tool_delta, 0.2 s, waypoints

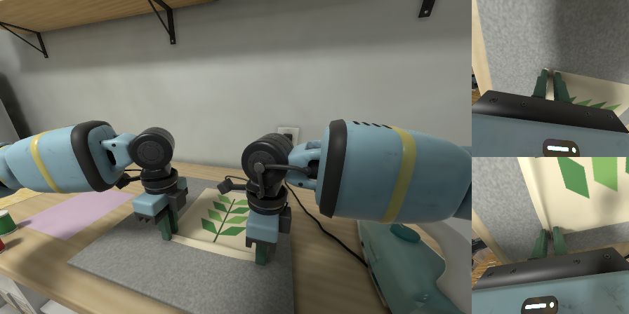R 52 294 234, 0 100 0, 27 0 96, 13. L -157 294 292, -1 100 1, 28 -1 96, 14. Camera 319, 0 34 94, 100 0 0

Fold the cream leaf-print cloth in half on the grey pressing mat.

R500504503500500500496 L500504503500500500496
